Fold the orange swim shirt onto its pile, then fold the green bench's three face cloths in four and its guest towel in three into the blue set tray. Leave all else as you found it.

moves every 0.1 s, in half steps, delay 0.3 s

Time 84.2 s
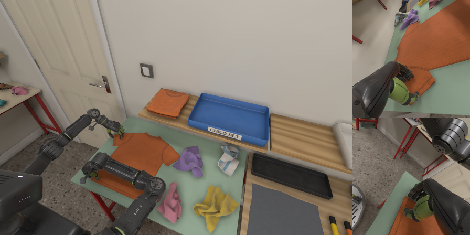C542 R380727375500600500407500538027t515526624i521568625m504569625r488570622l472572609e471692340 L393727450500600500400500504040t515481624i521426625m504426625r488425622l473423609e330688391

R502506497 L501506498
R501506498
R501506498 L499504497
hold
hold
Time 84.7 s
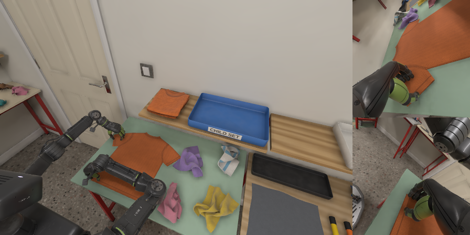C542 R380730376500600501407499538029t515525624i521569625m504569625r488570622l472572609e472693339 L393729450500600500400500504040t515481624i521426625m504426625r488425622l473423609e331688391

R501504498t500499500
hold
Ri500501500 Li500499500
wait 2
Rt500504500i500495500m500495500r500495500l500495500 Lt500495500i500505500m500505500r500505500l500504500
hold
Ri500495500m500495500r500495500l500495500 Lt500495500i500505500m500505500r500505500l500505500
Rt500505500i500495500m500495500r500495500l500495500 Lt500495500i500505500m500505500r500505500l500505500
R502502497i500495500m500495500r500495500l500494500 Lt500495500i500505500m500505500r500505500l500505500
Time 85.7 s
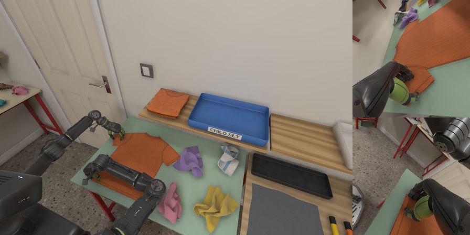C542 R380730376500600500407500538024t515526624i521565625m504565625r488565622l472568609e472693339 L393729450500600500400500504034t515478625i521430625m504430625r488429622l472427609e331689391

Rt500505500i500495500m500495500r500495500l500494500 Lt500495500i500505500m500505500r500505500l500505500
R501504498t500505500i500494500m500495500r500495500l500494500 Lt500494500i500505500m500505500r500505500l500505500
Rt500505500i500494500m500495500r500495500l500494500 Lt500494500i500505500m500505500r500505500l500505500
Rt500506500i500494500m500494500r500494500l501494500 Lt500494500i500506500m500505500r500505500l500505500
Rt500506500i500494500m500494500r500494500l501494500 Lt501494500i500506500m500505500r500505500l500506500
